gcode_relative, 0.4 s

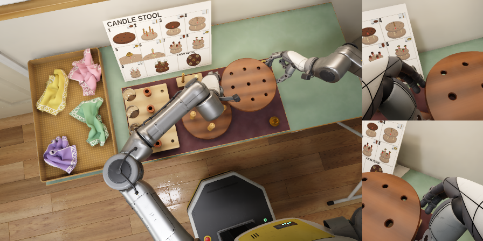R 665 -262 146, -6 42 -91, 100 3 -5, 63, tips 12 10 134, 25 92 135, 6 86 135, -11 44 69. L 665 -29 146, -5 -41 -91, -100 2 5, 61, tips 12 -11 134, 24 -90 135, 7 -86 135, -11 -44 70. Base. Camera 423 217 1087, 17 -6 -98, -30 -95 0

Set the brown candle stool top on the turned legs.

T1 G91 G1 X-11.5 Y40.5 Z0.5 A-0.3 B-0.1 C0.1 S48.1
T1 M100 (ring) 0.0 0.1 1.6
T2 G91 G1 X-11.4 Y40.6 Z-0.2 A-0.2 B-0.5 C0.0 S45.9
